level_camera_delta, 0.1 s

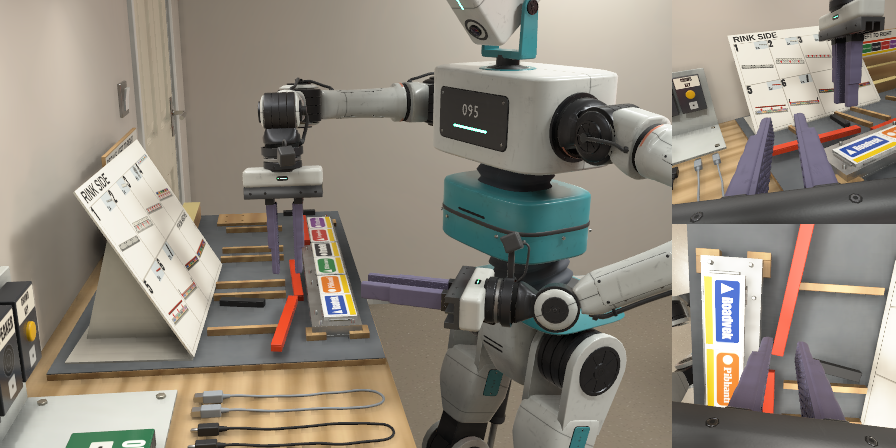R -87 431 1222, 2 100 -9, -100 2 0, 26. L 50 402 1045, -94 0 33, 33 0 94, 24. Base. Camera 531, 0 28 96, 100 1 0

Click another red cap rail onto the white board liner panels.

R497500450498501501500 L500500500500500500500 B500500500
